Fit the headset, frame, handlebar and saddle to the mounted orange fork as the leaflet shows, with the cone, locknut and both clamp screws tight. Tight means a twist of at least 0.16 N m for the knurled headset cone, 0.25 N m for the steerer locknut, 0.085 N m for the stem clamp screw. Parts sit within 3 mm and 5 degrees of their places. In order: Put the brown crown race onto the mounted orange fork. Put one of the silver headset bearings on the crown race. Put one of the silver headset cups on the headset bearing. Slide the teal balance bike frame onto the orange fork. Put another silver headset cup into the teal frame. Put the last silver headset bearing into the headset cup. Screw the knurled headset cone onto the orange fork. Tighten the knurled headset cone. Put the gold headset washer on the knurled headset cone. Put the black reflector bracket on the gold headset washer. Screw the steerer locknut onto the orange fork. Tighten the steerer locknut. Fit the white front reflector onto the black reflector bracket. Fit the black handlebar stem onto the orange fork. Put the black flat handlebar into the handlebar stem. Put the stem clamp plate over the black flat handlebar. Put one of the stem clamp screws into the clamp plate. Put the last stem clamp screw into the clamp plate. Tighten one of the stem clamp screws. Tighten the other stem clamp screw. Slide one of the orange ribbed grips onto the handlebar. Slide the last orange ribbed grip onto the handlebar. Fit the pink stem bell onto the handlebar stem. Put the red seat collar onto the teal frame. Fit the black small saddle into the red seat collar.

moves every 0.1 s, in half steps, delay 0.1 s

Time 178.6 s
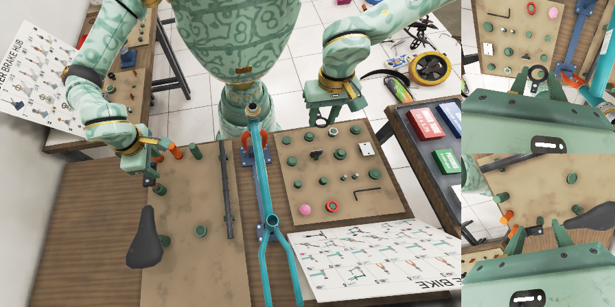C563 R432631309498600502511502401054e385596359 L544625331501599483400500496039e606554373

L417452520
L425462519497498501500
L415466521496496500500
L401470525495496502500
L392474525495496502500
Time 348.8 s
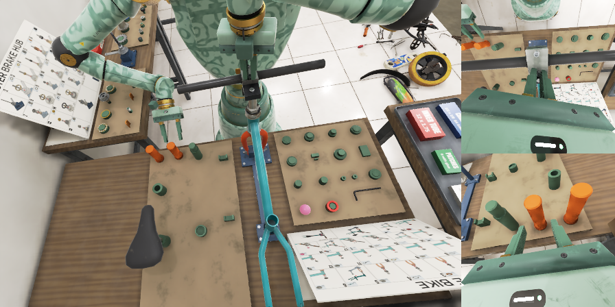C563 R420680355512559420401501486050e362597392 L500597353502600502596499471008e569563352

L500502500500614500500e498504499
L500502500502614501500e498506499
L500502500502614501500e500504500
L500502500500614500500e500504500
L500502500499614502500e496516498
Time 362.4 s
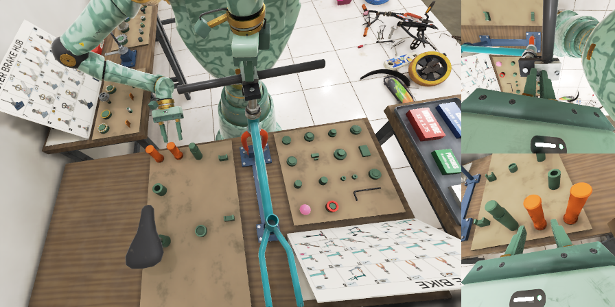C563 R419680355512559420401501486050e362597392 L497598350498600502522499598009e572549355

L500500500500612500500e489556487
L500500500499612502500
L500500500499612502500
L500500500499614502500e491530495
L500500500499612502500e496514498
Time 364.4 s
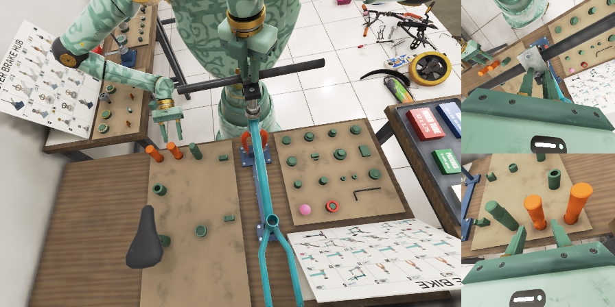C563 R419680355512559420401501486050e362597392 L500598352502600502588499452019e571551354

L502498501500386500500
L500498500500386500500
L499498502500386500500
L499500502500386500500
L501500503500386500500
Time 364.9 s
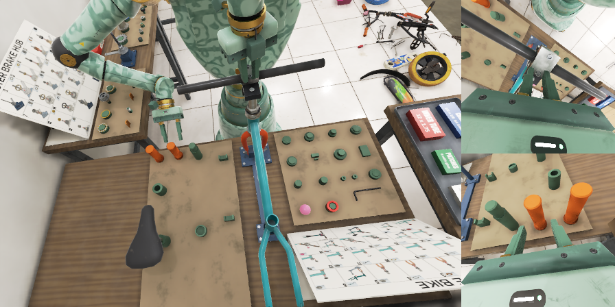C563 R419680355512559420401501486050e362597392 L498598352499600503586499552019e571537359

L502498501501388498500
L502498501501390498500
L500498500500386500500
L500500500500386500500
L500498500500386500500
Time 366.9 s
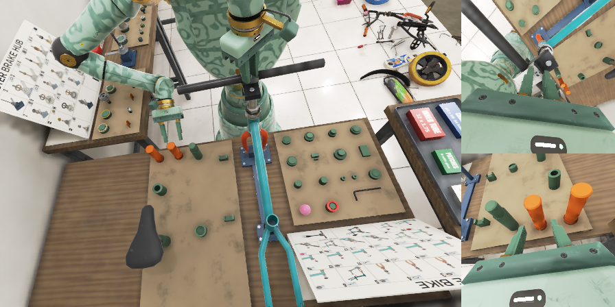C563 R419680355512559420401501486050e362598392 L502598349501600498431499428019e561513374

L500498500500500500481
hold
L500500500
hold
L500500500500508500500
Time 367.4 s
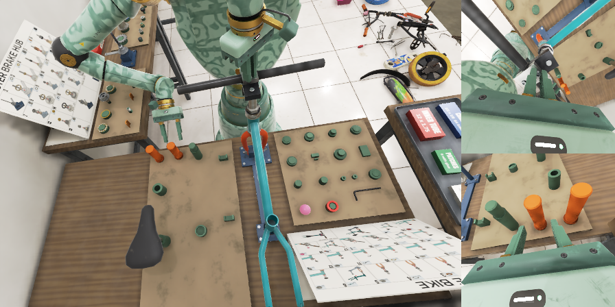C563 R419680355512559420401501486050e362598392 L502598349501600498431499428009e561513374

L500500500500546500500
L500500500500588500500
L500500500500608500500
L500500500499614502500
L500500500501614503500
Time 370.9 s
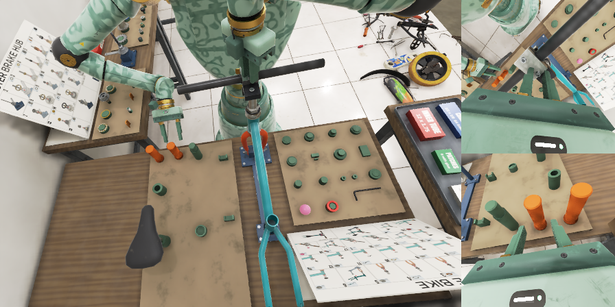C563 R419680355512559420401501486050e362597392 L501598352502600501573499431019e571557353

L500498500500388500500
L500498500500388500500
L499498502500386500500
L499498502500386500500
L502498501500388500500
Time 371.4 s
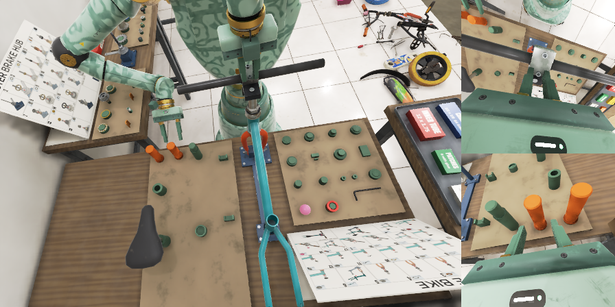C563 R419680355512559420401501486050e362597392 L498598352500600503596499527019e571542357

L502498501500388500500
L500498500500388500500
L499498502500386500500
L499498502500388500500
L502500501500386500500
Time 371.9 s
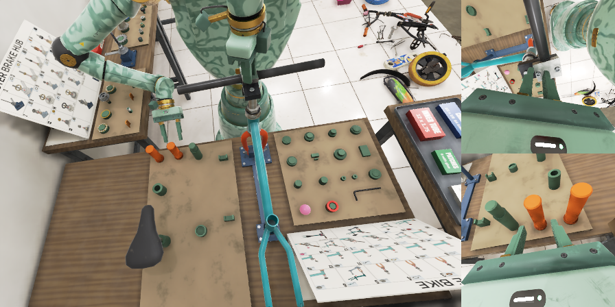C563 R419680355512559420401501486050e362597392 L497598350498600502527499596019e569529363

L502500501500386500500
L500498500500386500500
L500498500500386500500e476462528
L500498500500388500500e487480516
L502500501502388501500e495492506
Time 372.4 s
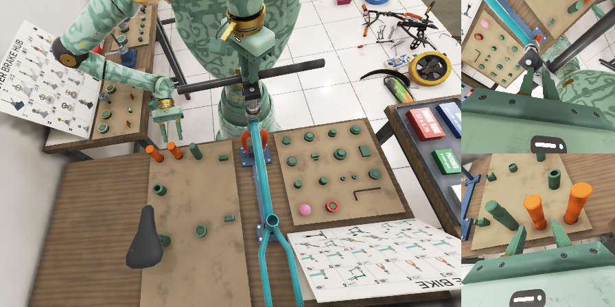C563 R419680355512559420401501486050e362598392 L498598348498600499430499572019e564516371

L502500501502386501500e498496504
L501498503500386500500e501502498
L499498502501386498500e501502498
L500498500500386500500e500500500
L500500500500386500500e499498502
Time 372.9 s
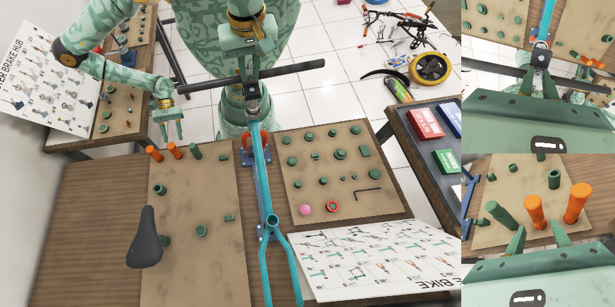C563 R419680355512559420401501486050e362597392 L500598348500600499403499477019e563515371

L502500501500392500500
L502500501500432500500
L499498502500474500500
hold
hold
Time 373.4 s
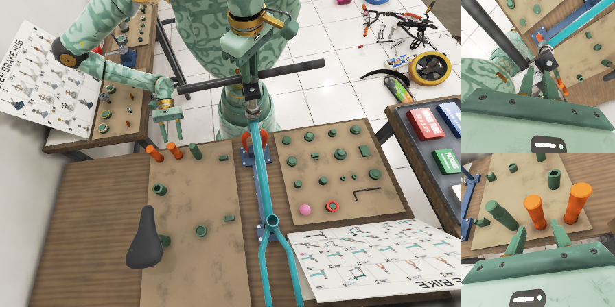C563 R419680355512559420401501486050e362597392 L502598349501600499434499425019e561513374

L500500500500500500481
hold
hold
hold
L500500500498508499500
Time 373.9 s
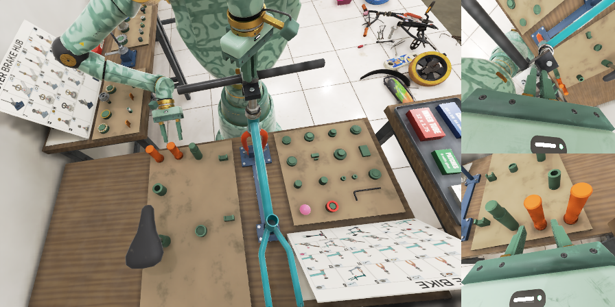C563 R419680355512559420401501486050e362597392 L502598349501600499434500425009e561513374

L500500500500546500500
L500500500500588500500
L500500500501610503500
L500500500501614503500
L500498500499614502500
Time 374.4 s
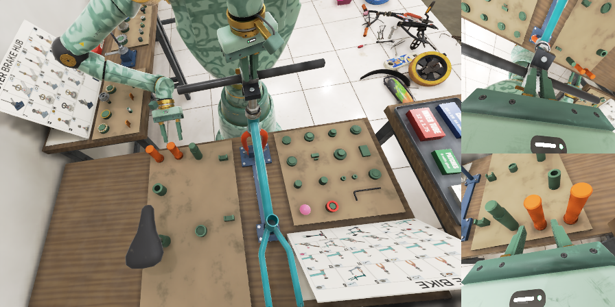C563 R419680355512559420401501486050e362597392 L501598348500600498402499478009e565519369

L500500500499614502500
L500498500499614502500
L500498500500614500500
L500498500500614500500
L500498500501612503500
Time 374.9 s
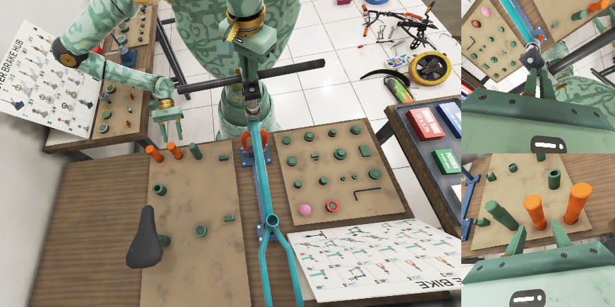C563 R419680355512559420401501486050e362597392 L498598348498600499432499573009e570533361

L500498500501614503500e506562476
L500498500499612502500
L500498500499612502500
L500498500499614502500
L500498500499614502500e494554486
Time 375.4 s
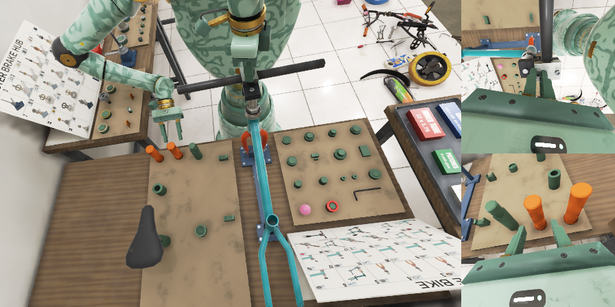C563 R419680355512559420401501486050e362597392 L497598350498600502527498596009e572547355

L500498500499614502500
L500498500499612502500e490556488
L500498500499614502500
L500498500499614502500
L500498500499614502500e495520497
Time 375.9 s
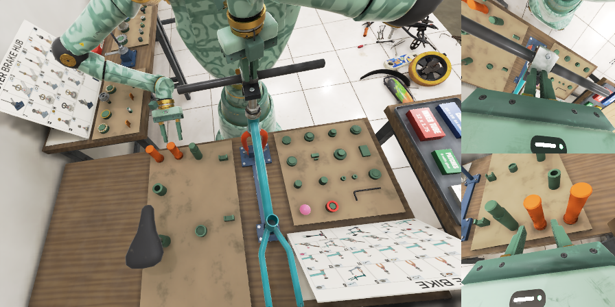C563 R419680355512559420401501486050e362598392 L498598352500600504596499526009e570561352

L500498500499616502500e498506499
L499498502499616502500e500496500
L501498503499614502500e502496501
L501498503500614500500e500498500
L502498501500614500500e500500500
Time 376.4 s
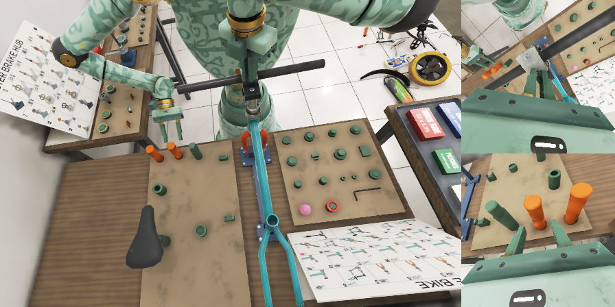C563 R419680355512559420401501486050e362597392 L501598352502600502572500431008e569564351

L502498501500608500515e500498500
L502498501499568502511
hold
L500500500500504500500
L499500502501492498500
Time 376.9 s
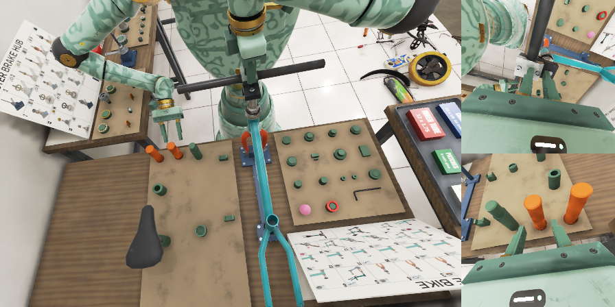C563 R419680355512559420401501486050e362597392 L502598351502600500518500402019e569565351

L499500502501454498500
L501500503500412500500
L502498501500392500500
L500498500500388500500
L500498500500386500500
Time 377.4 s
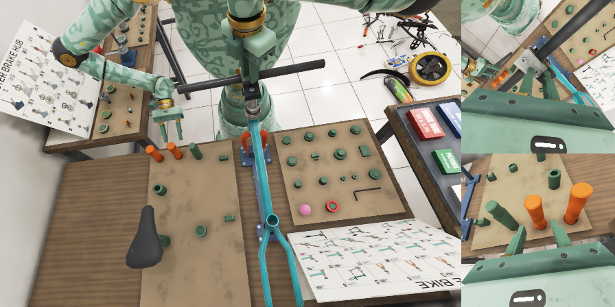C563 R420680355512559420401501486050e362598392 L501598352502600502572500431019e571557353

L499498502500386500500
L501498503500386500500
L502498501501386498500
L500498500501388498500
L500498500500388500500
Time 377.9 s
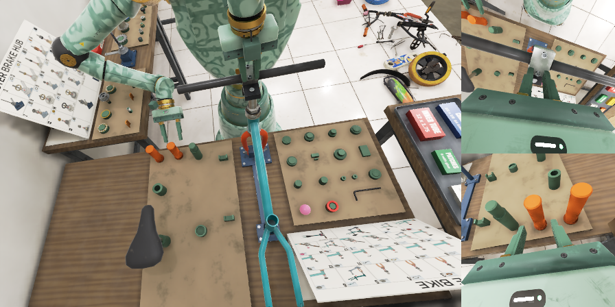C563 R419680355512559420401501486050e362598392 L499598352500600503596499528019e572542357

L499498502500386500500
L501498503500386500500
L499498502501388498500
L500498500501388498500
L500498500500388500500
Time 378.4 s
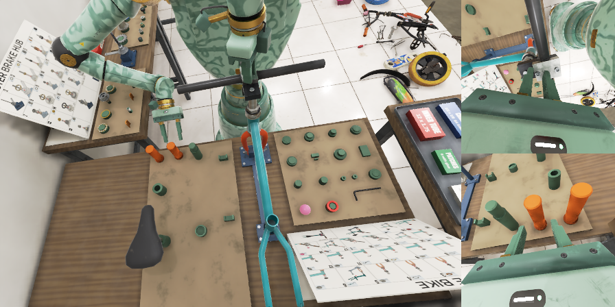C563 R419680355512559420401501486050e362598392 L497598350498600502525498597019e569528363

L502500501500388500500
L502498501500386500500
L500498500500386500500e477464526
L500498500500386500500e485480515
L500500500500388500500e493494505
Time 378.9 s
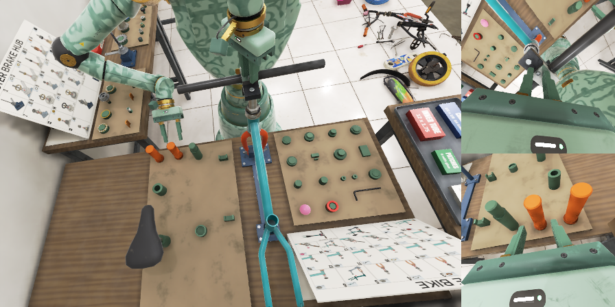C563 R419680355512559420401501486050e362598392 L498598348498600499429499571019e564516371

L502500501501388498500e497498501
L502500501501388498500e501502498
L499498502500386500500e504502497
L499500502500386500500e503502499
L500500500500384500500e495494504
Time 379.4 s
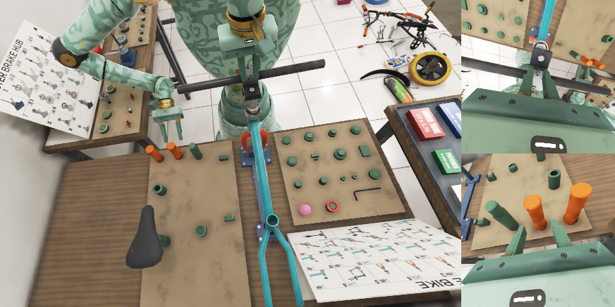C563 R419680355512559420401501486050e362597392 L500598348500600498403499476019e563516371

L502500501500394500500
L500498500500434500500
L499498502500476500500
L500498500500496500500
L502500501
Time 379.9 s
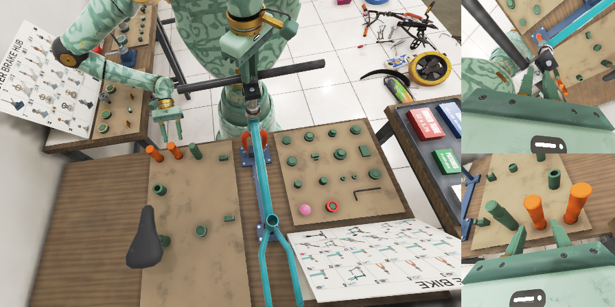C563 R419680355512559420401501486050e362597392 L501598349501600499434500425019e560512374

L502500501500500500481
hold
hold
hold
L500500500500508500500
L500500500500542500500
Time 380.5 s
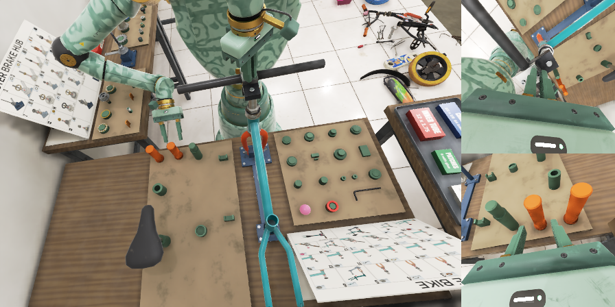C563 R419680355512559420401501486050e362597392 L502598349501600499434500424008e560512374

L499498502500580500500
L499498502499600502500
L499498502499604502500
L499498502499606502500
L499500502502604501500
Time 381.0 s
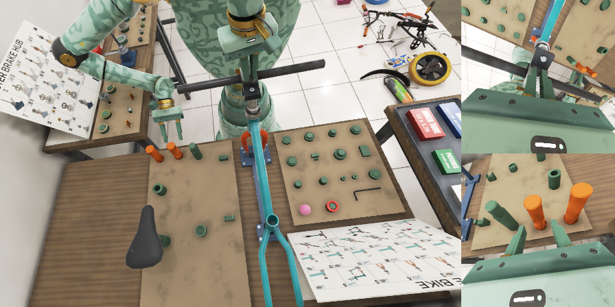C563 R419680355512559420401501486050e362597392 L500598348500600498402499481009e566520368

L499500502502604501500
L500500500500604500500
L500500500499604502500
L499500502499602502500
L501500503500604500500
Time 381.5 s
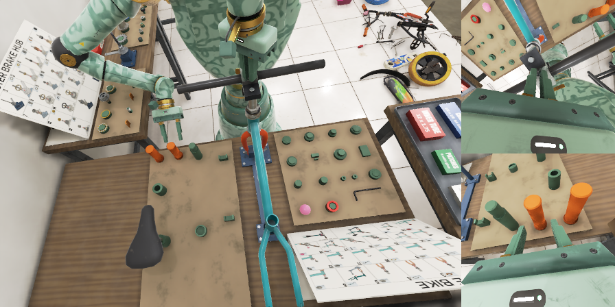C563 R419680355512559420401501486050e362597392 L498598348498600499427499568008e570533361

L501500503500604500500
L501500503500606500500
L499500502500596500500e501550480
L499500502502564501500
L499500502
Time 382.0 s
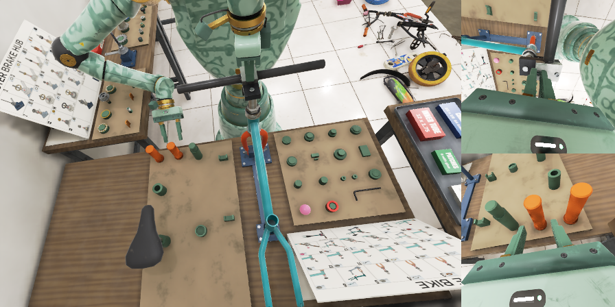C563 R419680355512559420401501486050e362598392 L497598350498600501510499599008e572545356

L499500502500504500500
hold
L499500502500500500514
L499500502500500500511
hold
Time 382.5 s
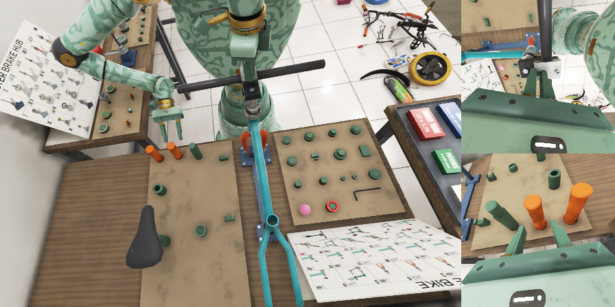C563 R419680355512559420401501486050e362598392 L497598350498600502521499598014e572547355

hold
hold
hold
L500486509
L498476521
L497482541
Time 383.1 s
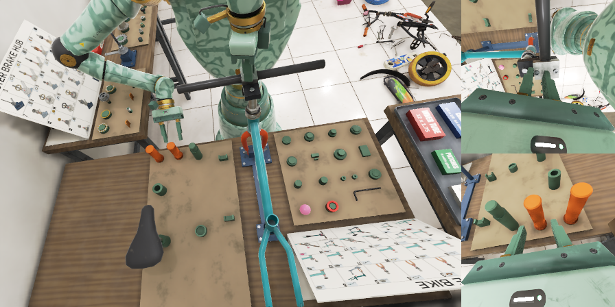C563 R419680355512559420401501486050e362598392 L497596351498600502521499598019e572546355

L496496552
L496510538
L497520519
L500516504
hold
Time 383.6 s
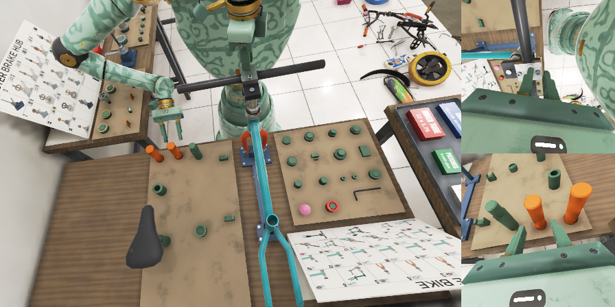C563 R419680355512559420401501486050e362598392 L496598360498600502521499598019e571544356

hold
hold
L499500502500500500481
hold
hold
hold
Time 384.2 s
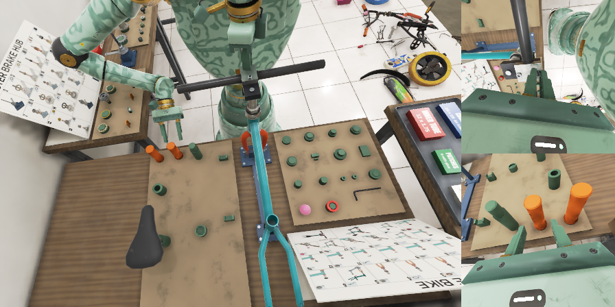C563 R419680355512559420401501486050e362598392 L496598360498600502521499598008e571544356

L501500503502524501500
L502500501502564501500
L502500501500596500500e495554484
L499500502500610500500
L499500502500586500500
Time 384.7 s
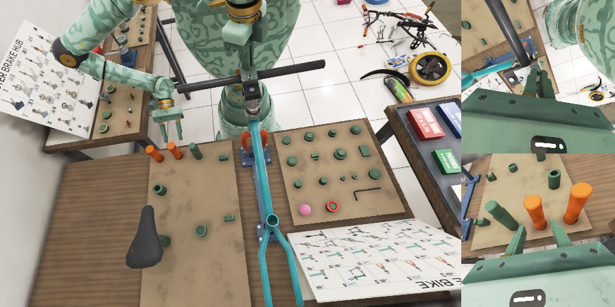C563 R419680355512559420401501486050e362598392 L496598360498600503556499583009e571550354

L499500502500546500500
hold
hold
L499500502500500500514
L499500502500500500511
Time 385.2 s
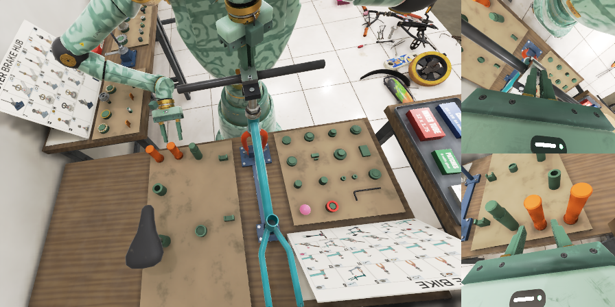C563 R419680355512559420401501486050e362598392 L497598361500600503584499554008e569556353

hold
L502500501
hold
hold
hold
